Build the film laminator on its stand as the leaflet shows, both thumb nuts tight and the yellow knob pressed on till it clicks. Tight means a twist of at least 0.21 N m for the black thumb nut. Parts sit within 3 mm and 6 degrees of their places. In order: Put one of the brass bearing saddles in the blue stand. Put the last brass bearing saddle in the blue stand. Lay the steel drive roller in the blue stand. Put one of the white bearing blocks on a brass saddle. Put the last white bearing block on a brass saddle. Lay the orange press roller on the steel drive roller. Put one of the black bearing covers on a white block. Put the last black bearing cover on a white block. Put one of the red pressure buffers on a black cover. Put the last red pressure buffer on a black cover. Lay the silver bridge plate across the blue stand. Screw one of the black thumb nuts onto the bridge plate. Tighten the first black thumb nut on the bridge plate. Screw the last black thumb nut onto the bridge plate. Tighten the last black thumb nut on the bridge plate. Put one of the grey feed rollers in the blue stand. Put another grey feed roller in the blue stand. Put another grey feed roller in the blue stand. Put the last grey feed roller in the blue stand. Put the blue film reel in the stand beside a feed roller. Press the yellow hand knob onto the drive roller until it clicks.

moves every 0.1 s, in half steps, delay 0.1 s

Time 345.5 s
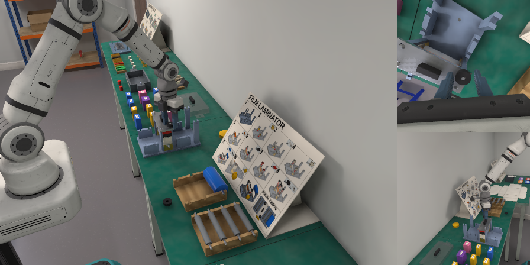C533 R469666526499600501580501440039e421542481

R500498500500416500500
R500498500500394500500
R499498501500384500500
R499500501500382500500
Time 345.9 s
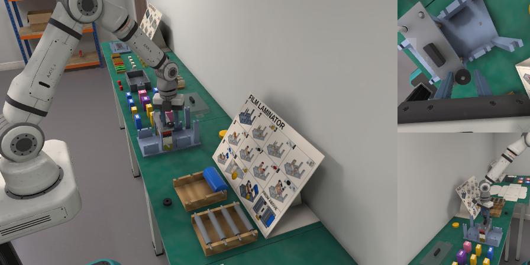C533 R468666525499600500600501498039e421542481

R500500500500380500500
R501500499500380500500
R500500500500380500500
R499500499501380501500
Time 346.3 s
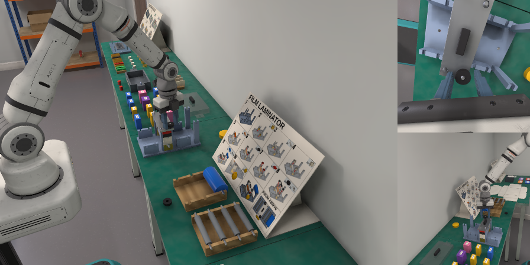C533 R468666524499600499576501565039e421542481

R499498499501380501500
R500498500500382500500
R500500500500382500500
R500500500500380500500
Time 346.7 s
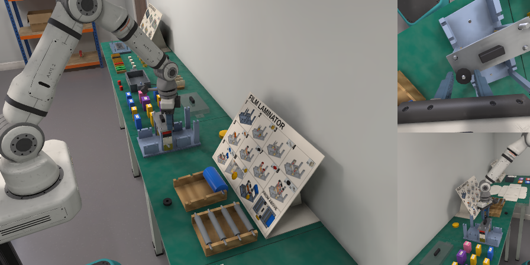C533 R468666523500600499492501600039e421541481

R500500500500380500500
R500500500500380500500
R500500500500380500500
R500500500500380500500
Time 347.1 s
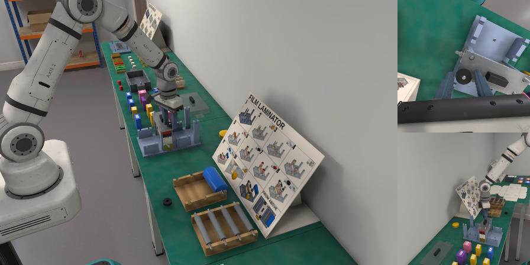C533 R470666522500600499420501560039e421542481

R500498500500382500500
R500500500500382500500
R500500500500380500500
R500500500500380500500
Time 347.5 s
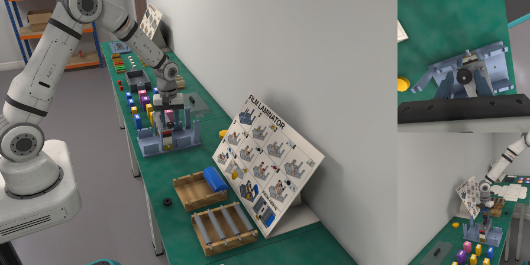C533 R471666523501600500402501480039e421542481

R500498500501380499500
R499500499501380499500
R499500499500380500500
R500500500500380500500
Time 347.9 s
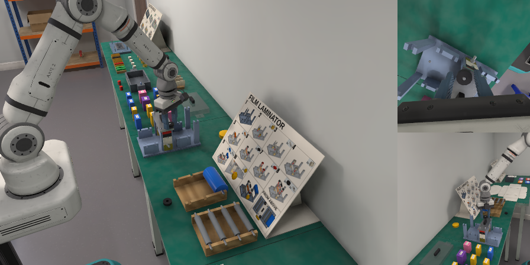C533 R471666525501600501450501414039e421541481

R500498500500382500500
R500498500500384500500
R499500499500402500500
R499500501500426500480
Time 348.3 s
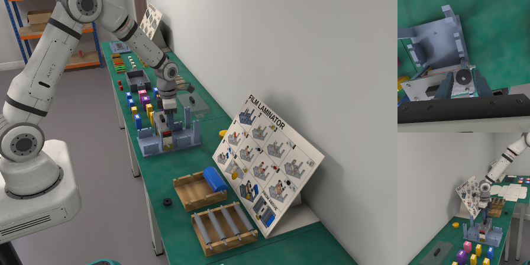C533 R470666526500600501520501402039e421541481

R500500500500458500500
hold
hold
hold
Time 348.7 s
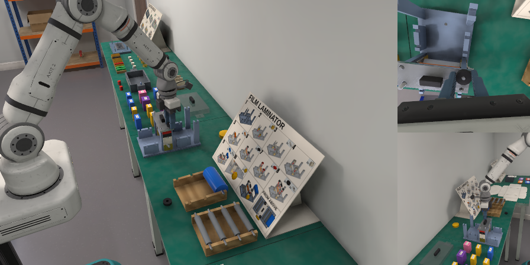C533 R470666526500600501553501415029e421542481

hold
R500500500500526500500
R500500500500556500500
R500500500500588500500
R500500500500608500500
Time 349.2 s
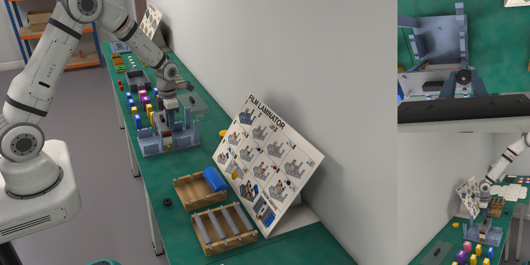C533 R470666526500600501530501404028e421542481

R500500500500620500500
R500500500500622500500
R500500500500622500500
R500500500500622500500
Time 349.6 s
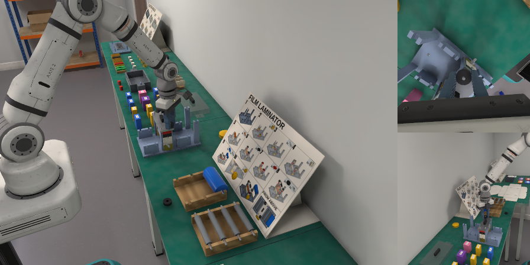C533 R471666525501600501459501409028e421542481

R501500501500622500500
R501500501500622500500
R501500501500622500500
R501500501500622500500
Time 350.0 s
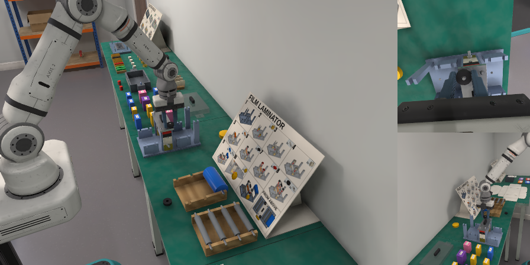C533 R471666523501600500404501472028e421542481

R501500501500622500500
R501500501500622500500
R501500501500622500500
R501500501500622500500
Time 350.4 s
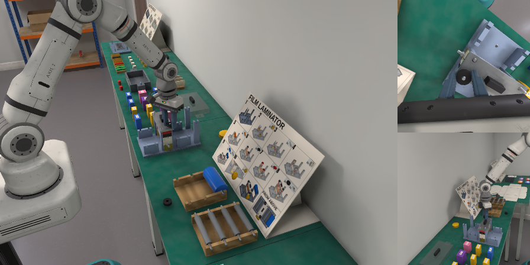C533 R470666522501600499422501563028e421541481

R501500501500622500500
R503500500500622500500
R503500500500622500500
R503500500500624500500
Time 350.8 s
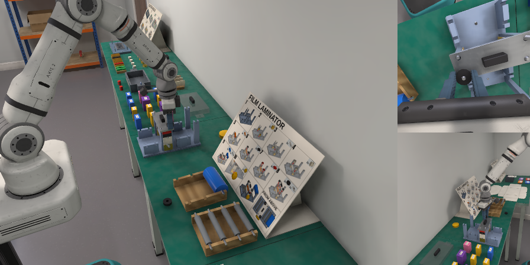C533 R468666523500600499497501600028e421541481

R503500500500624500500
R503500500500622500500
R503500500500622500500
R503500500500622500500
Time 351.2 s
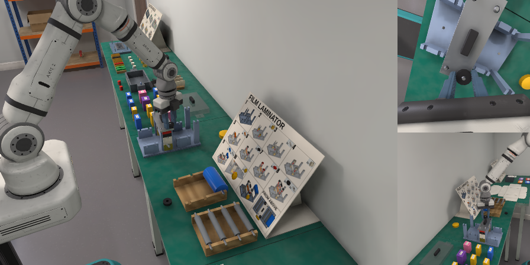C533 R467666524499600500574501567028e421541481

R503500500500622500500
R501500499500618500500
R501500499500598500500
R501500499500574500500
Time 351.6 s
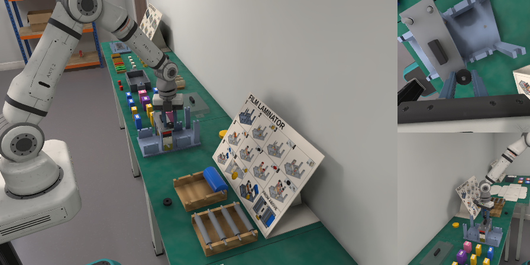C533 R468666526499600500600501491028e421542481

R501500499500548500500
R501500499500528500500
hold
R500500500500506500500
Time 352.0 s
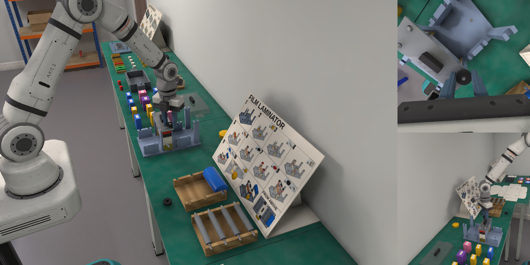C533 R468666526499600501593501464028e421542481

hold
hold
R500500500500502500515
R500500500500502500510
hold
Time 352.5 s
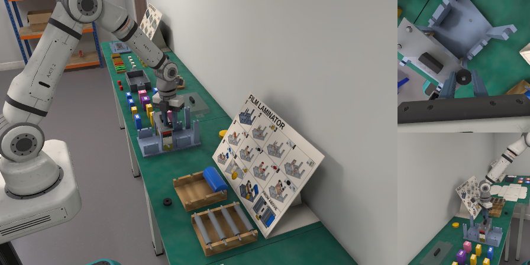C533 R468666526499600500593501462028e421542481

hold
R500498500
R500484500
R500470497
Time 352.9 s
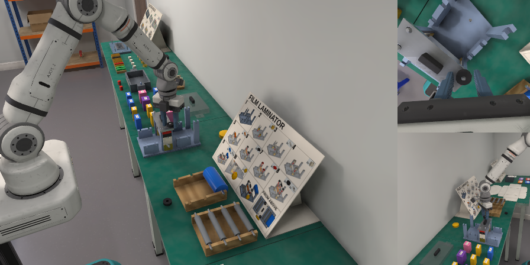C533 R468666526499600500592501461038e421542481

R500462489500494500500
R499466475500484500500
R502482455500472500500
R501498435500460500506
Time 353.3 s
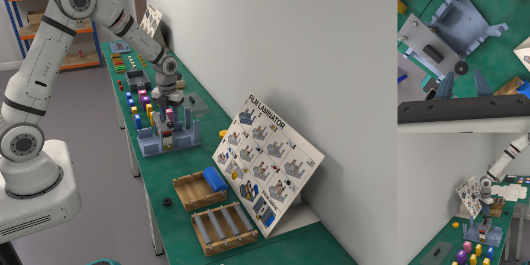C533 R469659523500600501595501468038e418538478

R503510425500450500500
R502516422500442500500
R501518426500438500500
R503520431499438501500
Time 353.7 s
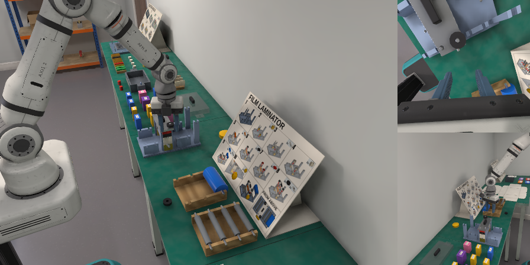C533 R469661507499600501600501504044e418535471

R501520435499438501500
R501522438500438500500
R500520439500438500500
R499520438499438499500
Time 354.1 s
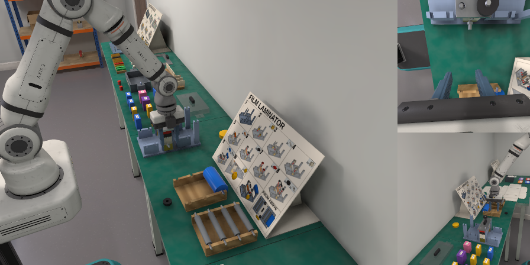C533 R469666493499600500589501546044e420535466

R499518438499438499500
R499514438500438500500
R499514438500438500500
R499516438500438500500
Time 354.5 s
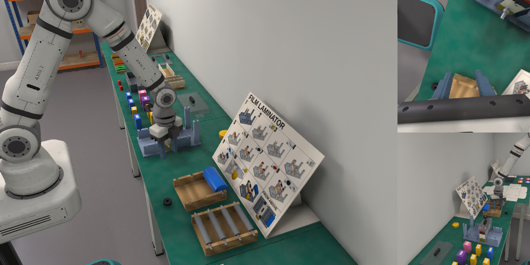C533 R469669480499600500561501579044e422534461

R499518438499438499500
R499518435497438500500
R500520434499438501500
R500524431500438500500
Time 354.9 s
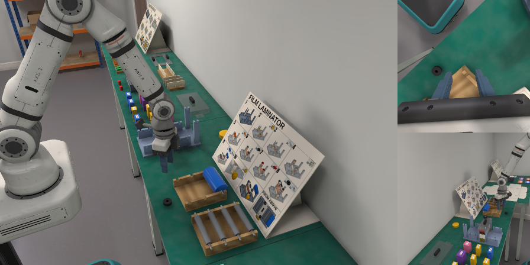C533 R469672468500600499526501596044e425535455

R500530431500442500500
R500532431499446499500
R500534439499454499500
R499534449500464500500
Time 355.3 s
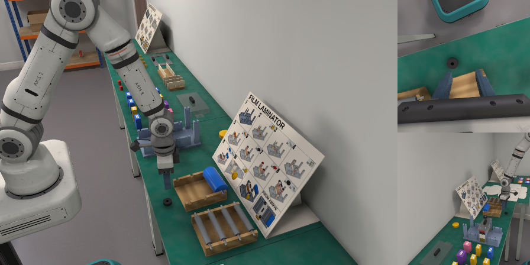C533 R470678453500600499486501599044e430537448

R499528466499476501500
R500520483499486501500
R500510494499494499500
hold
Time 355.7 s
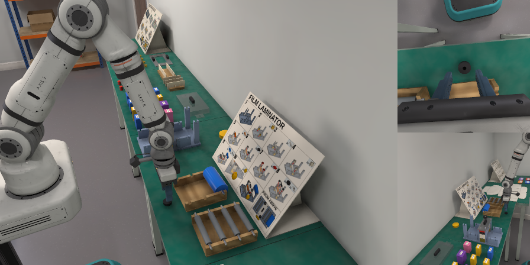C533 R470684446499600499466501594044e435540444

hold
R500500500500500500500
hold
hold
R500512503
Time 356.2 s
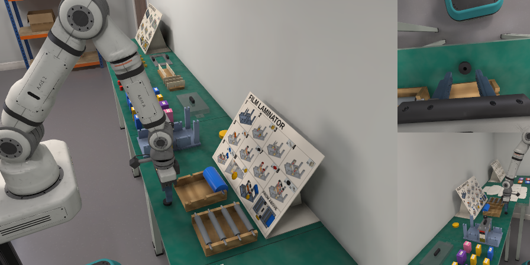C533 R470685445500600499466501594044e436541444

R499526504
R499538504
R499540501
R499534501
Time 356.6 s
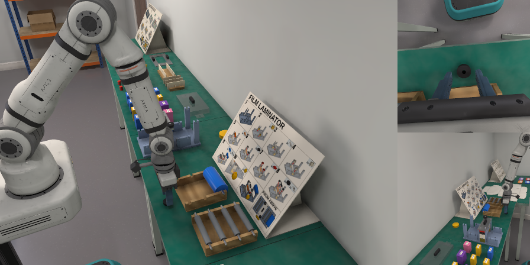C533 R470690446500600499466501594044e439544445

R500522500
R500510500
hold
hold
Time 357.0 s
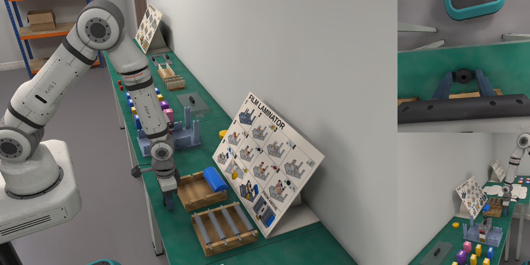C533 R470694446500600499466501594044e443548445

R500498500500500500476
hold
R500500500
hold
hold
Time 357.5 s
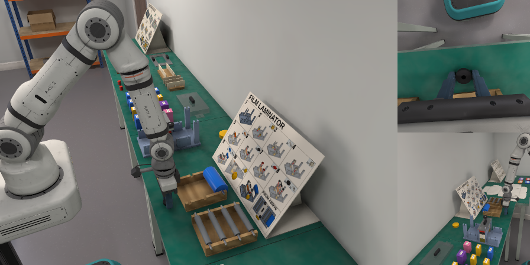C533 R470694446500600499466501594029e443548445

hold
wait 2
R500484500500498500500
R499466504500496500500
R495450520500482500500
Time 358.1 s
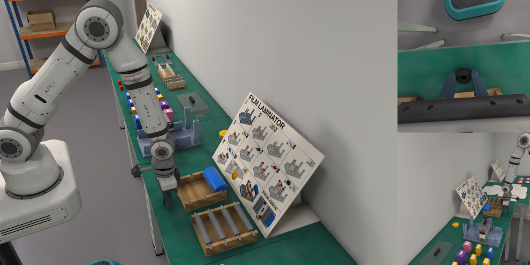C533 R470692446500600499465501594029e443547445

R490444540500466500500
R487444557500452500500
R486448564500444500500
R484456565501440501500
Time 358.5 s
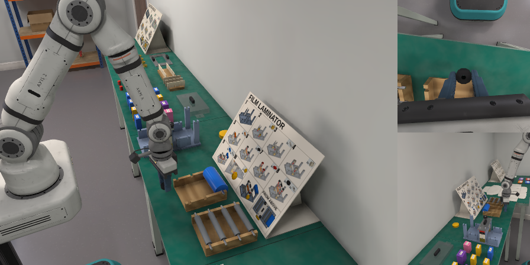C533 R468681455501600499443502582029e433539449

R484462563501438501500
R486466558500438500500
R487466557500438500500
R487468554500440500500
